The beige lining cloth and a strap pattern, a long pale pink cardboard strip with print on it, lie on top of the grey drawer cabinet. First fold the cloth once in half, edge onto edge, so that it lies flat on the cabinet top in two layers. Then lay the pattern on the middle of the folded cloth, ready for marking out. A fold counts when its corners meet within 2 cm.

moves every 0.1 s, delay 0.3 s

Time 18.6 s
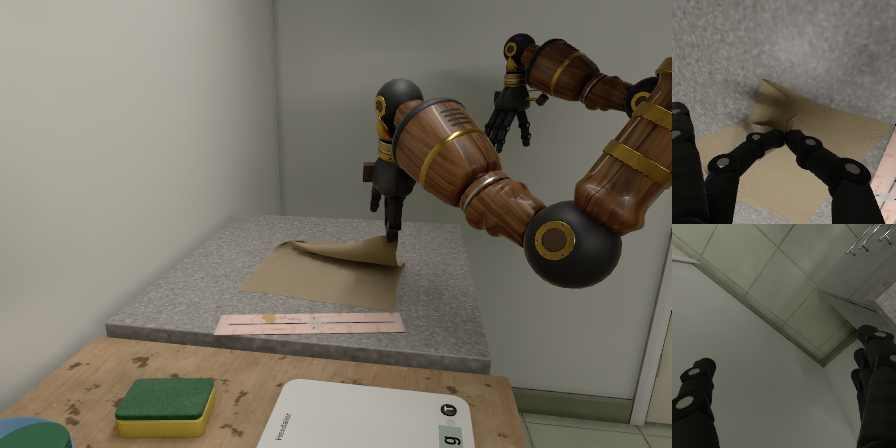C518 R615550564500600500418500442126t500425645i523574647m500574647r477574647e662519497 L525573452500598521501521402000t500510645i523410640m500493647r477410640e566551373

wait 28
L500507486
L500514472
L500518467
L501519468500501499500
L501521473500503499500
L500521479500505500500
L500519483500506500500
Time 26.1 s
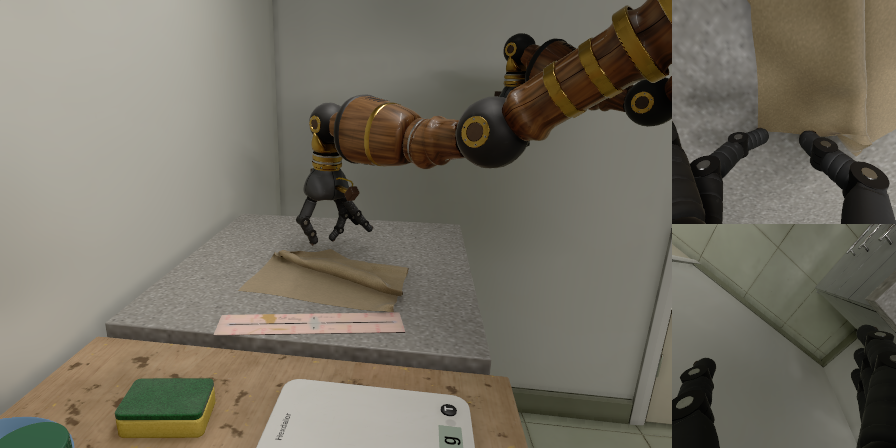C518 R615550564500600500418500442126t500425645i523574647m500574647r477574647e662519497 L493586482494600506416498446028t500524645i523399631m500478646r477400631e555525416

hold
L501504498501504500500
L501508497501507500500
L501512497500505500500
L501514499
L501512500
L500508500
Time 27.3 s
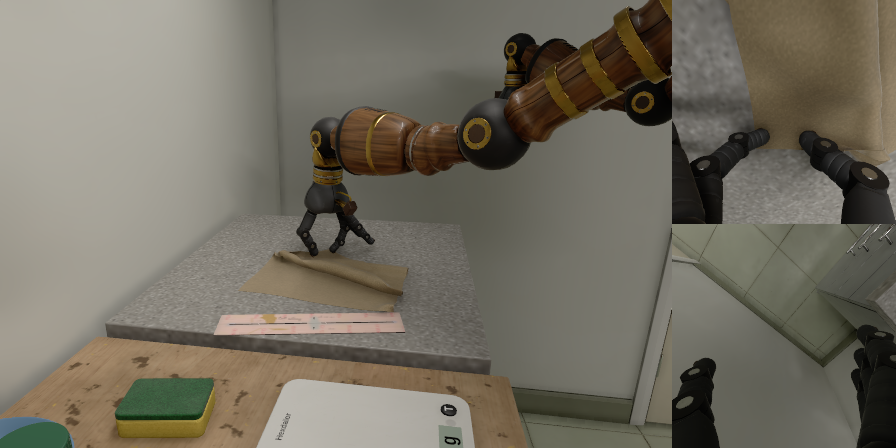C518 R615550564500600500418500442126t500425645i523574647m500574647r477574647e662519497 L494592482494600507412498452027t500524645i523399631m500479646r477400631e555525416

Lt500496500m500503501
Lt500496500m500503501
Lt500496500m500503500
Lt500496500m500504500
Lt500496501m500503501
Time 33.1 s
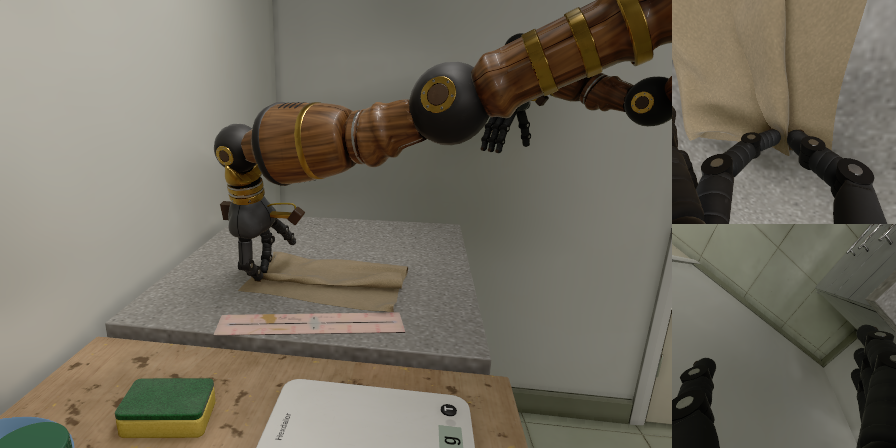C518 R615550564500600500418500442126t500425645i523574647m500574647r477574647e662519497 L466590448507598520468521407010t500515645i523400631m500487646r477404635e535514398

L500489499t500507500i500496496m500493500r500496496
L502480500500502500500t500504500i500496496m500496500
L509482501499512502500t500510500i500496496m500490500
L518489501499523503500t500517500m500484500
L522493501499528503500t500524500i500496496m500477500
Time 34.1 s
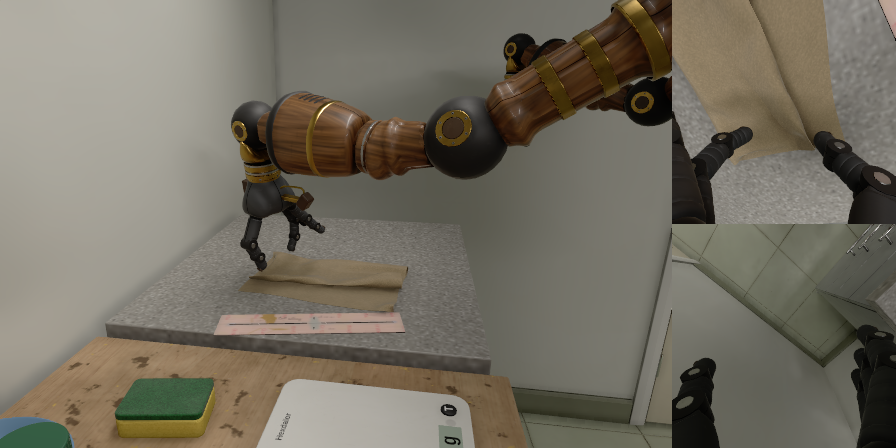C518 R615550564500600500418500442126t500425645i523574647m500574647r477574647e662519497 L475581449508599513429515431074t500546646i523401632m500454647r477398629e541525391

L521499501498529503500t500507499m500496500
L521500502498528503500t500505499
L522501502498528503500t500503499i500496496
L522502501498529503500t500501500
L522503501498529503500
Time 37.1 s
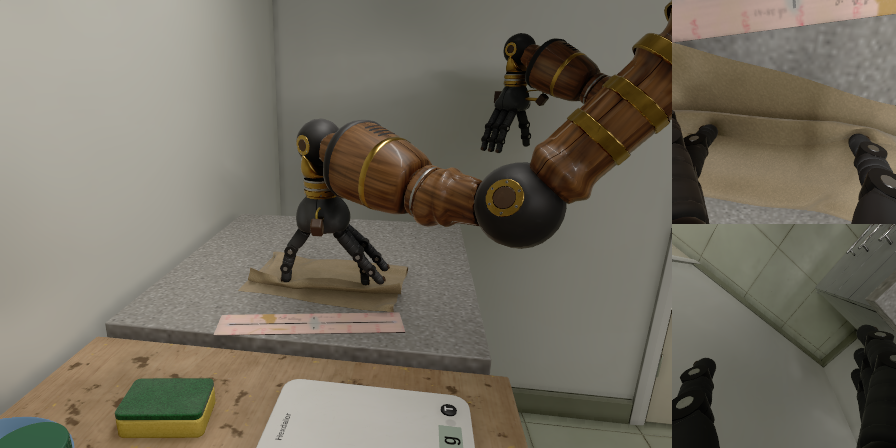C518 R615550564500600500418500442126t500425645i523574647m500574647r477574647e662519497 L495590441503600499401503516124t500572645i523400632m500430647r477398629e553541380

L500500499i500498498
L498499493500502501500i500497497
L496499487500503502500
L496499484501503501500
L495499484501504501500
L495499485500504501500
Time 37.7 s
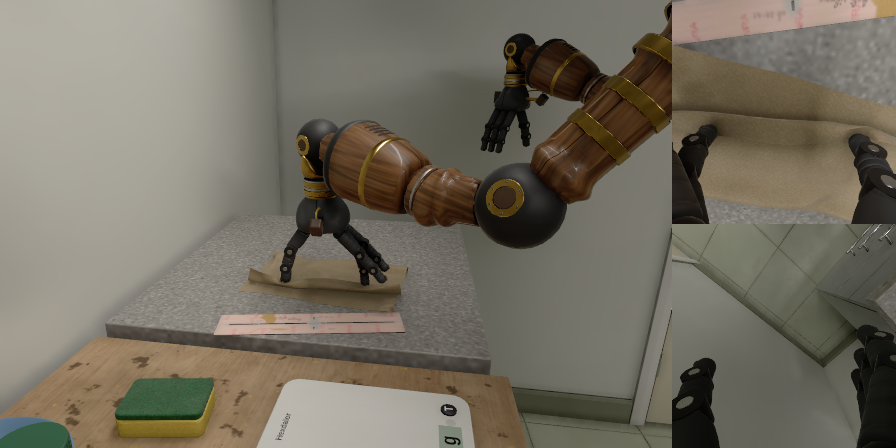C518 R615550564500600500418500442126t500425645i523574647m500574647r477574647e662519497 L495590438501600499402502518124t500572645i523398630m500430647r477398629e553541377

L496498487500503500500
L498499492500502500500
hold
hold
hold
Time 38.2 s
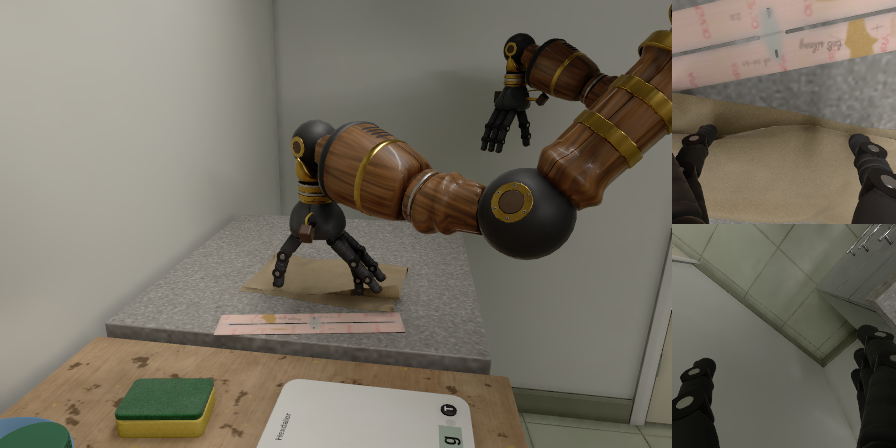C518 R615550564500600500418500442126t500425645i523574647m500574647r477574647e662519497 L492589431500600500403500524124t500572645i523398629m500430647r477398629e551540369

L503490500500501500500
L508482501500502499500
L518484508500503499500
L528492516500504500500
L531499520500504501500
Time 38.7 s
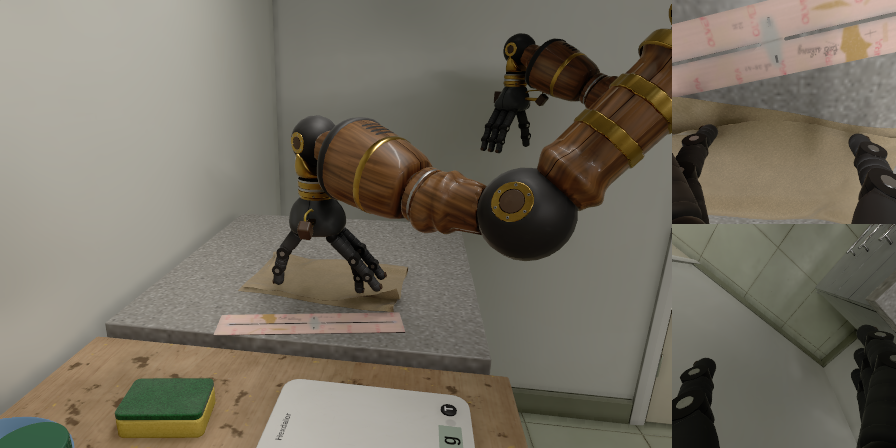C518 R615550564500600500418500442126t500425645i523574647m500574647r477574647e662519497 L494585431501600500403501526124t500572645i523397629m500430647r477398629e551540368

L527503520500504501500
L515503512
L504501504
hold
L500500499
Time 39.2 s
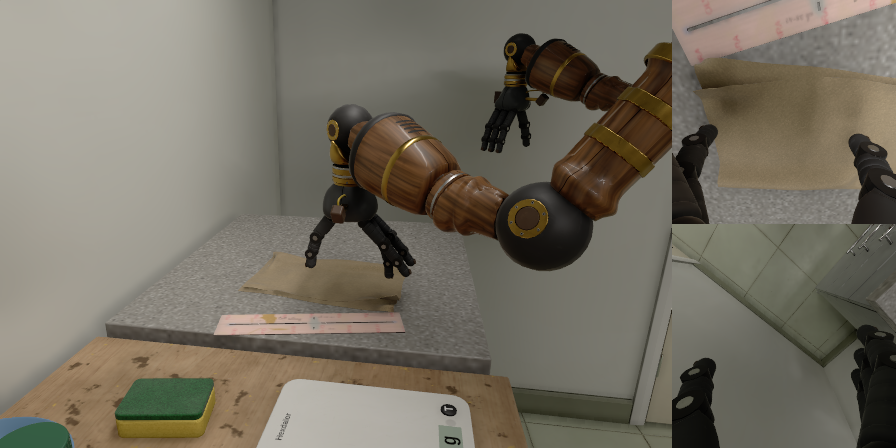C518 R615550564500600500418500442126t500425645i523574647m500574647r477574647e662519497 L507585440500600500405500532124t500572645i523397629m500430647r477398629e559546374

L501500499500499500500t500496500m500504500
L503498498500492501500t500488500m500512500
L505496495500485501500
L506496493500482501500t500491500m500511500
L507497493499482500500t500494500m500511500
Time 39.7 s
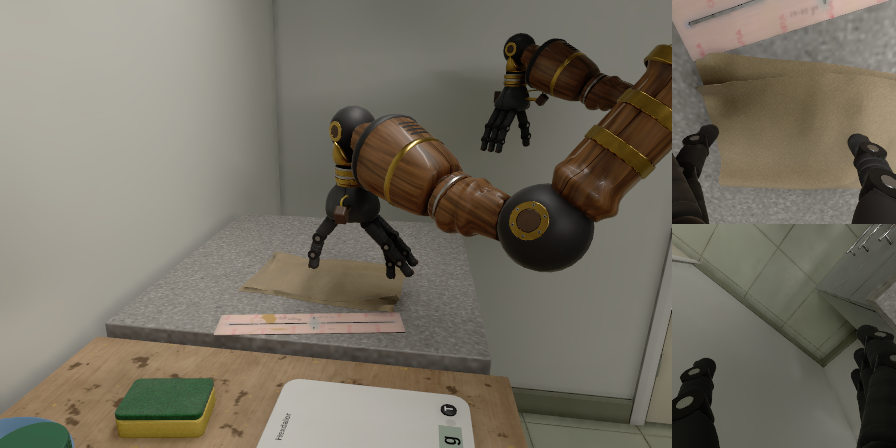C518 R615550564500600500418500442126t500425645i523574647m500574647r477574647e662519497 L507584440499600500404499527115t500567645i523397629m500435647r477398629e559546374

L507497494499482500500t500495500m500511500
L507496494500482501500t500494499m500511499
L507497494500481501500t500493499m500511499
L507498494499481500500t500492500m500512500
L506498494499482500500t500491500m500512501
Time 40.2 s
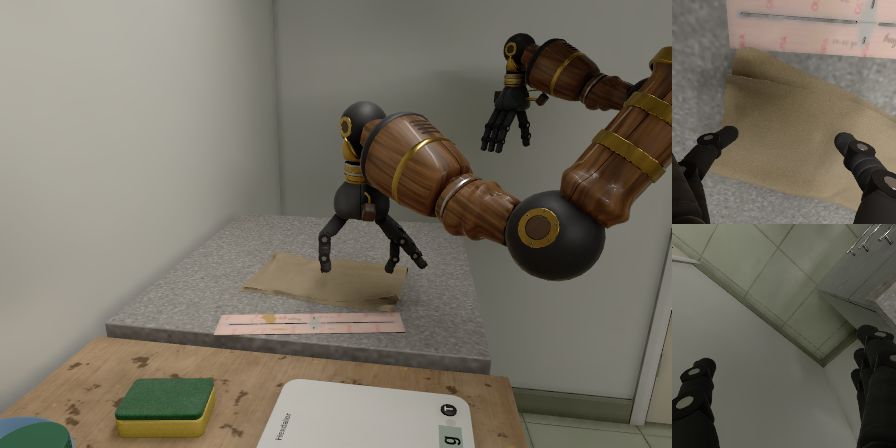C518 R615550564500600500418500442126t500425645i523574647m500574647r477574647e662519497 L511583436498600499400498492086t500556646i523397629m500452647r477398629e560547369

L506499494500482501500t500491500m500512500
L507500494500482501500t500491500m500512500
L507499494499482500500t500491500m500512500
L506500493499482500500t500491500m500512500
L506501494500482501500t500489500m500507500
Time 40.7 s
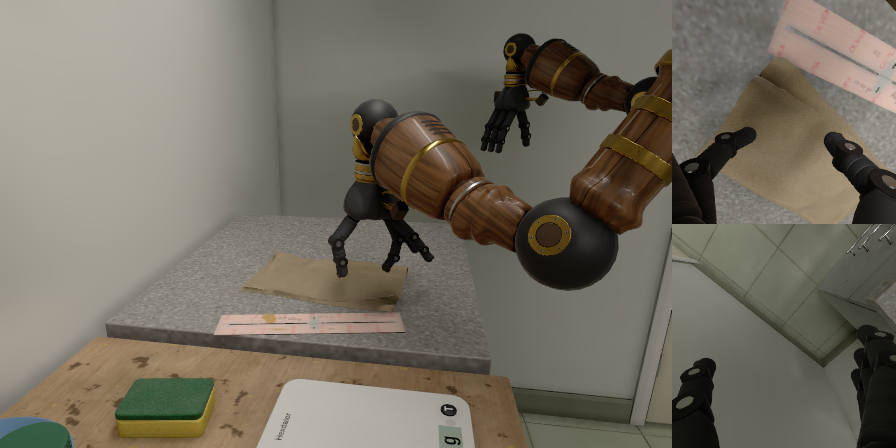C518 R615550564500600500418500442126t500425645i523574647m500574647r477574647e662519497 L515582433497600497411496454055t500544645i523397629m500471647r477398629e562548366

L507501494500482501500t500488500m500506500
L507501493499482501500t500488500
L507502493499482500500t500487500m500503500
L506503494500481500500m500501500
L506503494500481501500t500497499i500502502m500506498r500502502
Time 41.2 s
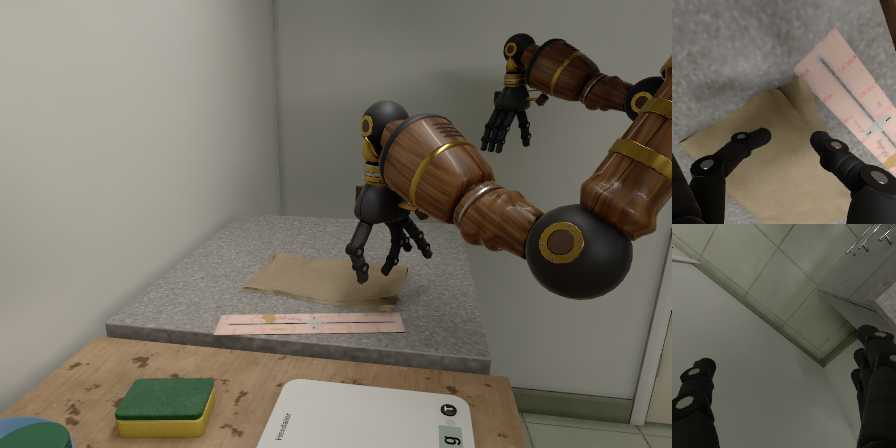C518 R615550564500600500418500442126t500425645i523574647m500574647r477574647e662519497 L518583429497600495430494429032t500531645i523397629m500482647r477398629e563549362

L507503494499482501500t500496500i500499500m500501500r500499500
L507503494499482500500t500497499i500500501m500503499r500500501
L506503495500483501500t500494498i500503503m500506498r500504504
L503502497500490501500t500499500i500501500m500499500r500501500
L501501499t500498500i500499499m500496501r500499499
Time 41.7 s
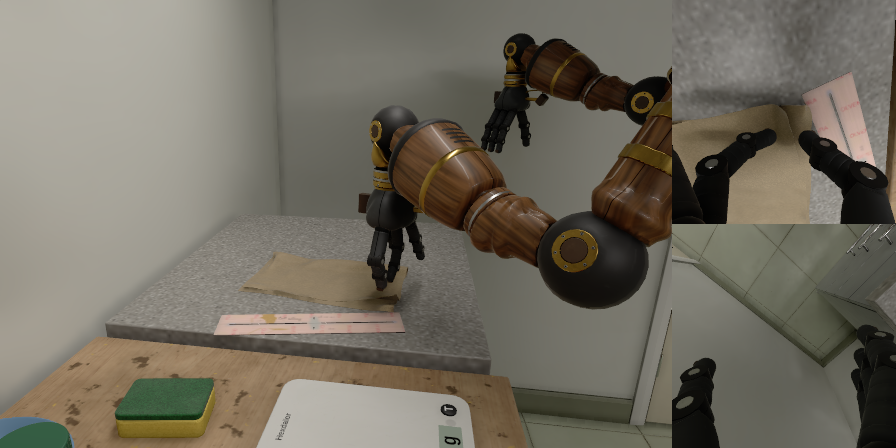C518 R615550564500600500418500442126t500425645i523574647m500574647r477574647e662519497 L522584426498600493460493409019t500522645i523397629m500485646r477397629e565550359

Lt500499501
Lm500497501
L501500499
L501507499502500499500
L501513498504500498500
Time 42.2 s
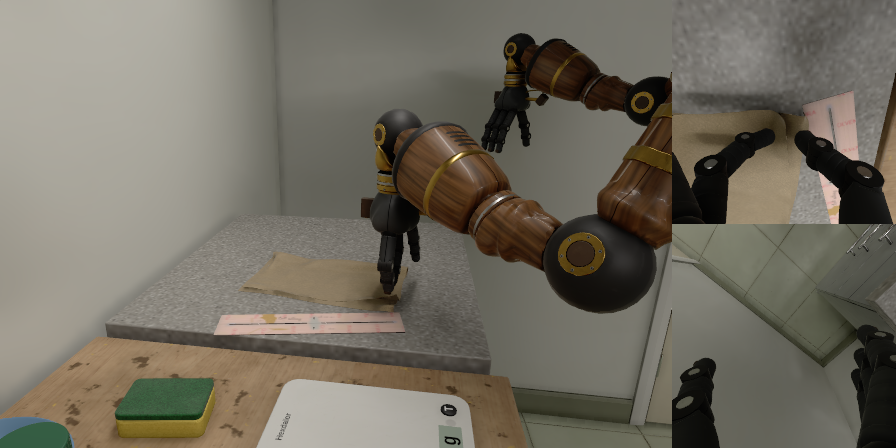C518 R615550564500600500418500442126t500425645i523574647m500574647r477574647e662519497 L523585425498600493468493406018t500519645i523397629m500483646r477397629e566550358

L501513498504500499500
L501511499
L500506500500500500500
hold
hold
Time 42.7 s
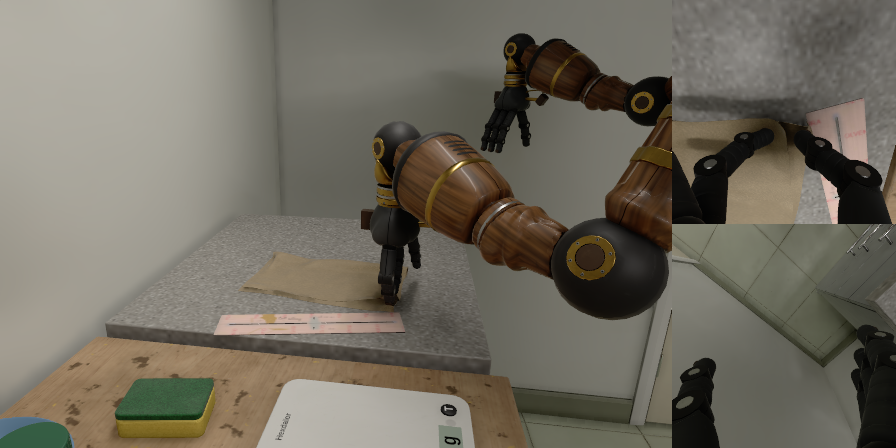C518 R615550564500600500418500442126t500425645i523574647m500574647r477574647e662519497 L523591425499600498468498405018t500519645i523397629m500483647r477398629e567550354

Lt500496500m500504500
Lt500495500m500505500
Lt500495500m500505500
Lt500495500m500505500
Lt500495500m500505500
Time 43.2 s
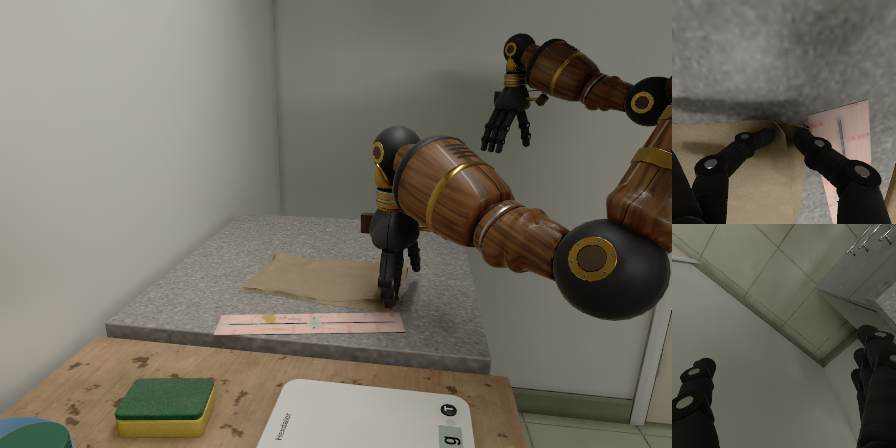C518 R615550564500600500418500442126t500425645i523574647m500574647r477574647e662519497 L523591425499600497468497405013t500516645i523397629m500486647r477398629e567550355

Lt500495500m500505500
Lt500495500m500505500
Lt500495500m500505500
Lt500495500m500506500
Lt500494499m500507499
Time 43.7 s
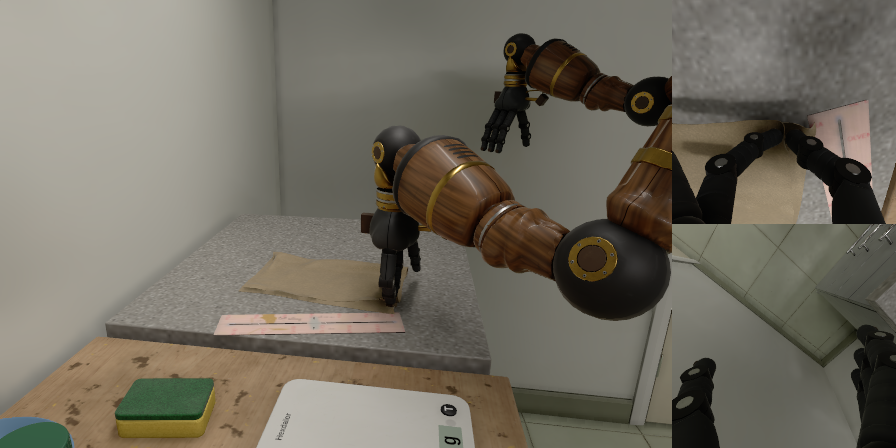C518 R615550564500600500418500442126t500425645i523574647m500574647r477574647e662519497 L523591425499600497468497405000t500510645i523397629m500492647r477398629e567550355

Lt500497499m500505498
Lt500492497i500502502m500511495r500502502
Lt500490496i500506505m500513494r500506505
hold
Lt500491496i500506505r500506505
Li500506505r500506505
Li500506505r500506505
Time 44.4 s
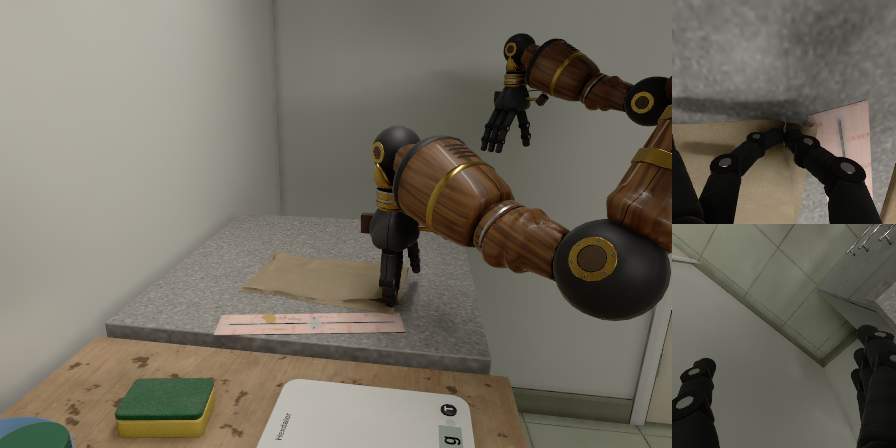C518 R615550564500600500418500442126t500425645i523574647m500574647r477574647e662519497 L523591425499600497468497405000t500509646i523402633m500492648r477402633e567550355

hold
Lr500502501
hold
hold
Lr500503502
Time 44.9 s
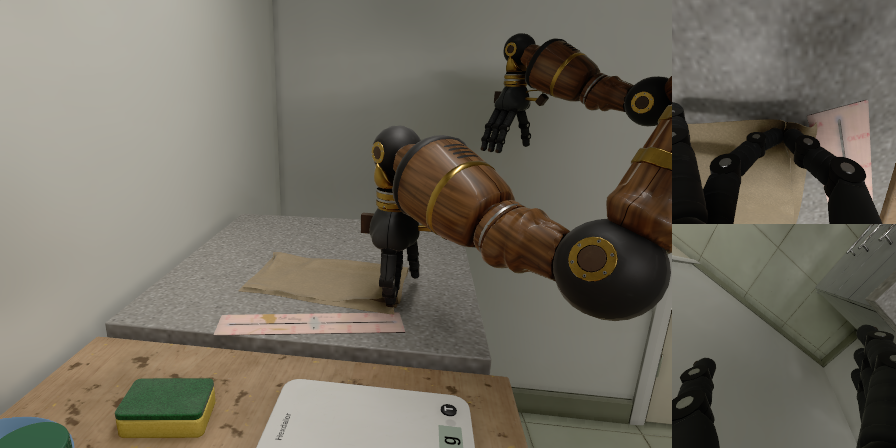C518 R615550564500600500418500442126t500425645i523574647m500574647r477574647e662519497 L523591425499600497468497405000t500509646i523409638m500492648r477409639e567550355

Lr500505503
hold
hold
Lr500503501
Lr500503501
L500497499r500503501
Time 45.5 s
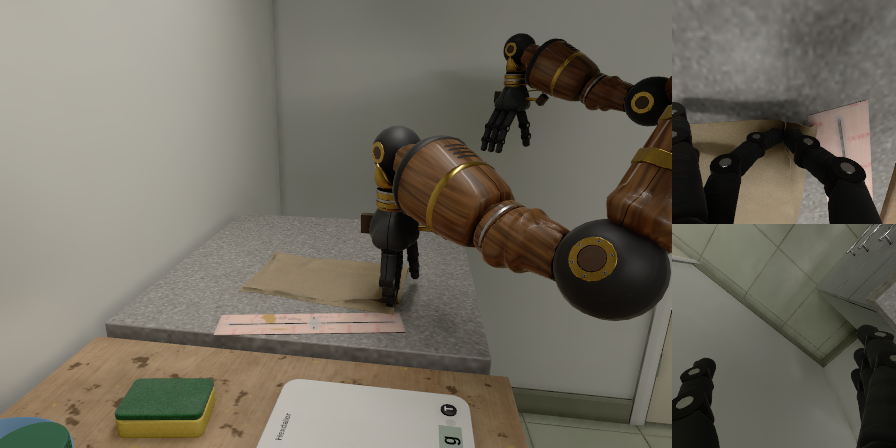C518 R615550564500600500418500442126t500425645i523574647m500574647r477574647e662519497 L523591425499600497468497405000t500509646i523409639m500492648r477415642e567550355

L500494498r500502501
L499493496
L498494494
L498496493
L499498493
L499499495
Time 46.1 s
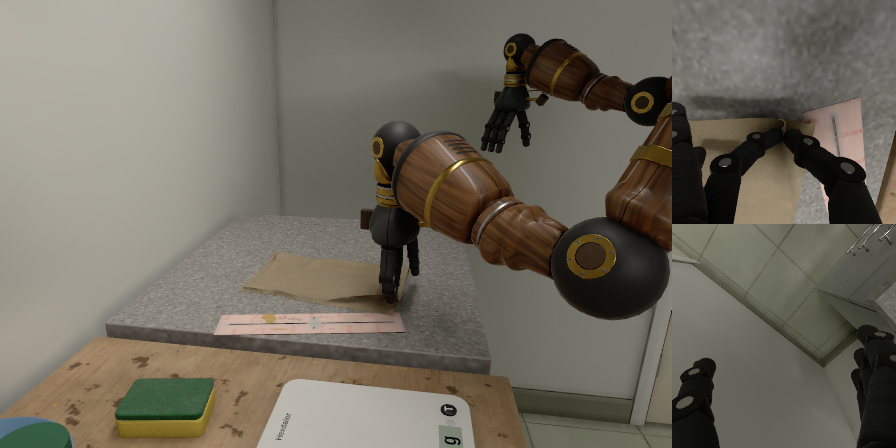C518 R615550564500600500418500442126t500425645i523574647m500574647r477574647e662519497 L523589423499600497468497405000t500509646i523409639m500492648r477418643e565549353

hold
hold
hold
hold
hold
hold
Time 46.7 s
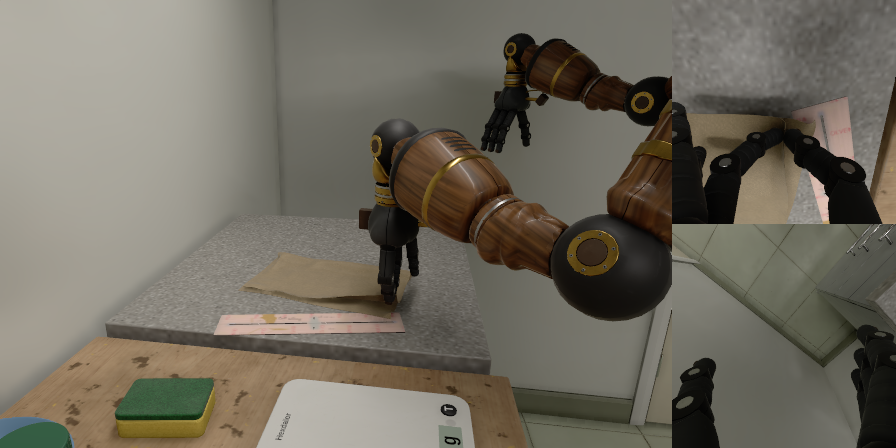C518 R615550564500600500418500442126t500425645i523574647m500574647r477574647e662519497 L522588422499600497468497405000t500509646i523409639m500492648r477418643e564547350

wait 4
L499490501504500499500
L498479503508500497500
L497472506510500496500
L496470510511500496500
L495468515510500497500
L493468518509500497500
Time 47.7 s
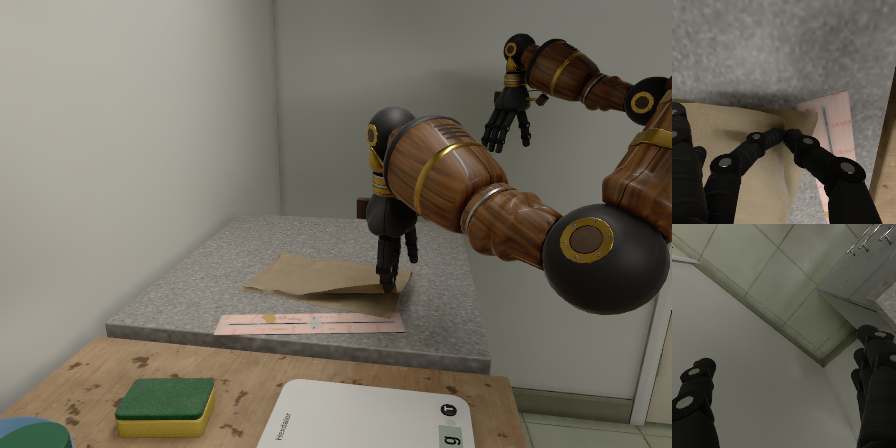C518 R615550564500600500418500442126t500425645i523574647m500574647r477574647e662519497 L521579424503600509468510406000t500509646i523409639m500492648r477418643e557542345

L492471518507500497500
L492475516505500498500
L493480512503500499500
L496485507
L498491503
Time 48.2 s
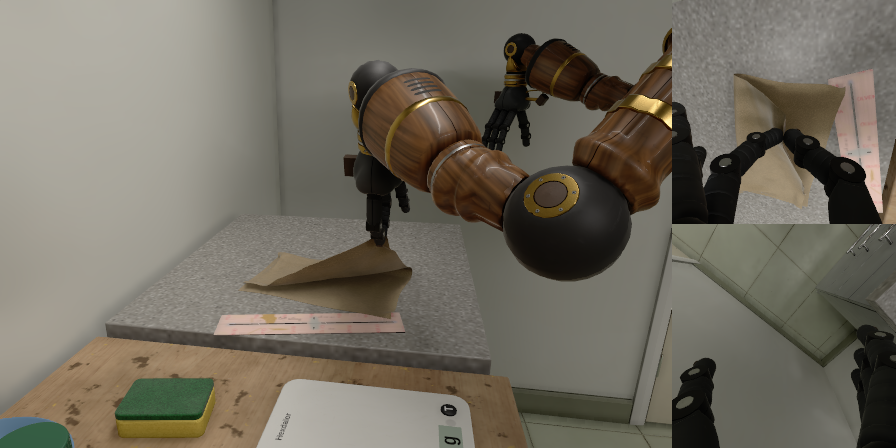C518 R615550564500600500418500442126t500425645i523574647m500574647r477574647e662519497 L517564433508597522469523408000t500509646i523409639m500492648r477418643e548535346

hold
hold
hold
hold
hold
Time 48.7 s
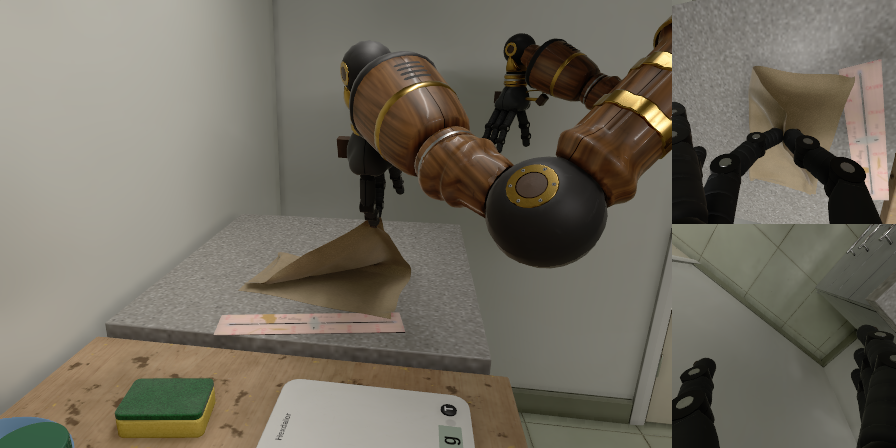C518 R615550564500600500418500442126t500425645i523574647m500574647r477574647e662519497 L516560435508597523469524408000t500509646i523409639m500492648r477418643e547534349

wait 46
L501504491499500500500
L501509481498500501500
L502516476498500501500
L503523475498500500500
L504528477496500501500
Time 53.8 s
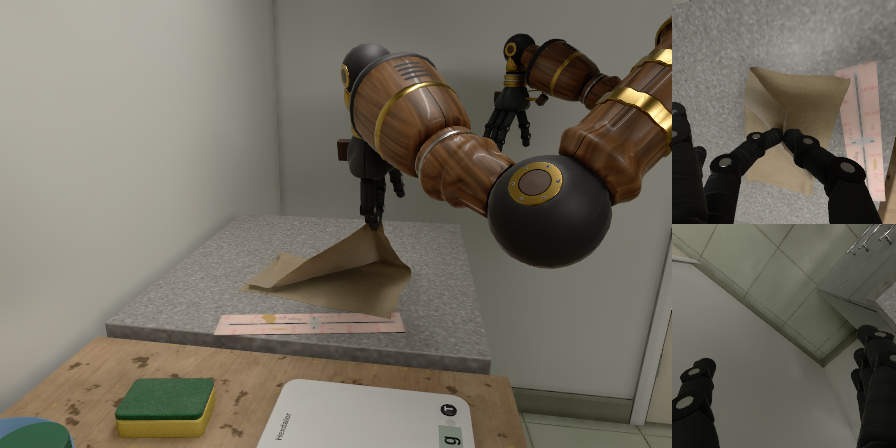C518 R615550564500600500418500442126t500425645i523574647m500574647r477574647e662519497 L516563429507598521469522408000t500509646i523409639m500492648r477418643e546532344

L505530481495500502500
L505531485494500502500
L505531488493500502500
L504527491494500502500
L503522494496500502500
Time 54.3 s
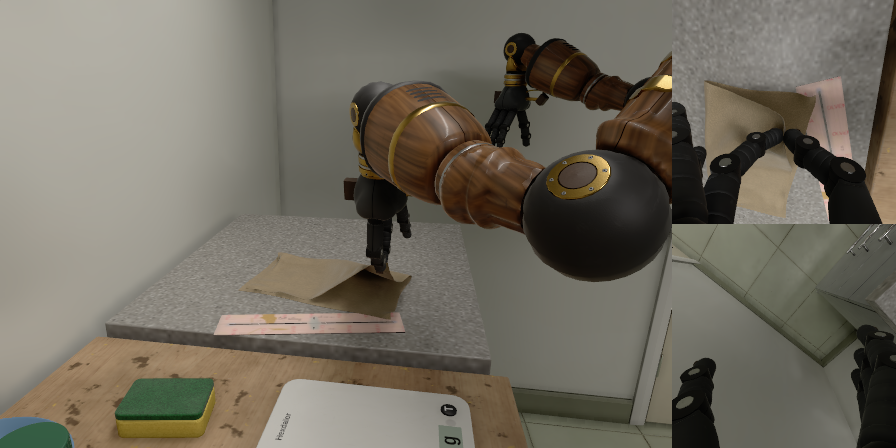C518 R615550564500600500418500442126t500425645i523574647m500574647r477574647e662519497 L519580418505599512468513406000t500509646i523409639m500492648r477418643e551532334

L502512496
L501504499499500501500
hold
L500499500
hold
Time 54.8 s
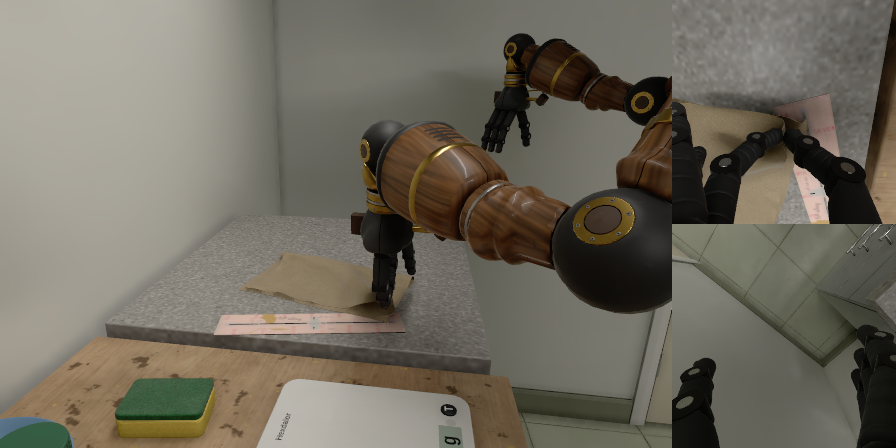C518 R615550564500600500418500442126t500425645i523574647m500574647r477574647e662519497 L520588416502600507468507406000t500509646i523409639m500492648r477418643e557538336

hold
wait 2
L500504500497500501500
L500507500495500501500
L500505500495500501500t500496497i500497498m500508495r500495497
L500501500497500501500t500498498i500492494m500504497r500488493
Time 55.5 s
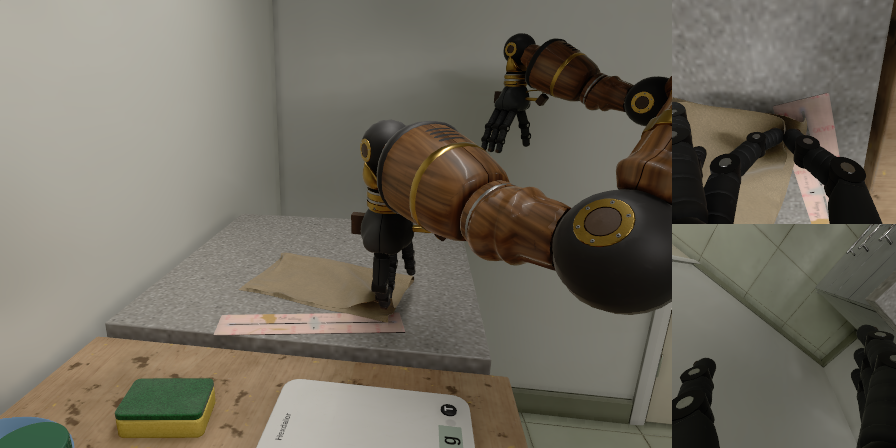C518 R615550564500600500418500442126t500425645i523574647m500574647r477574647e662519497 L519588416502600505468505405000t500509646i523409639m500492648r477418643e558539338

L499501498497500501500t500509499m500492498r500482489
L498502496497500501500t500511499i500495496m500491499r500484489
L497502492498500501500t500511499i500496496m500490499
L496501490499500501500t500506500i500496496m500495500
L495500488t500502500
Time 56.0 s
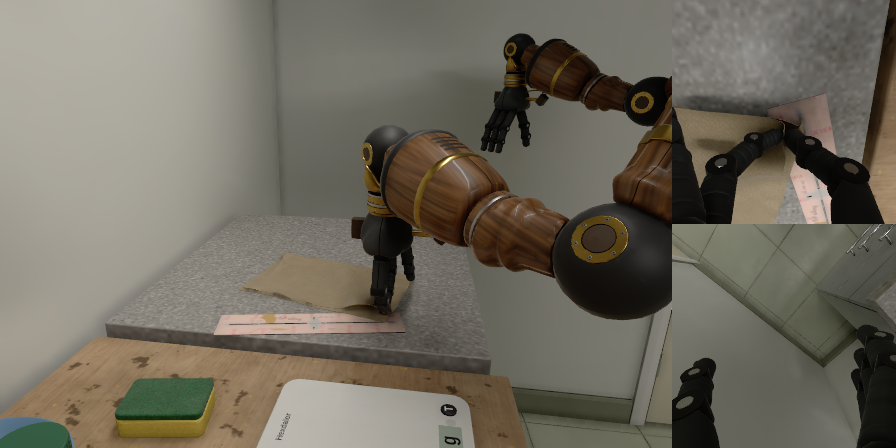C518 R615550564500600500418500442126t500425645i523574647m500574647r477574647e662519497 L519590415500600498468498405008t500514645i523402634m500487646r477402633e560543342

L495499488i500495496
L495493491502500499500
L497488494505500498500i500497498
L497483500508500498500i500497497
L497480504508500497500
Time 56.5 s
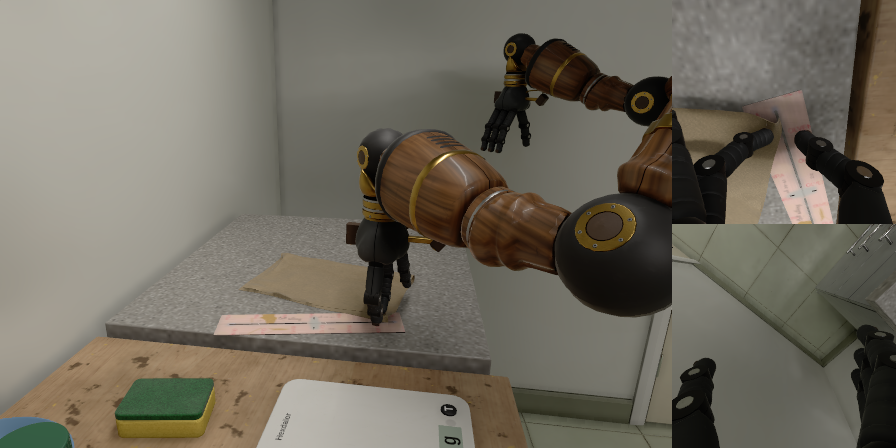C518 R615550564500600500418500442126t500425645i523574647m500574647r477574647e662519497 L516589409500600498468498405019t500519645i523400632m500483646r477398629e556537335

L498486503505500498500
hold
hold
hold
L515506499503506499500
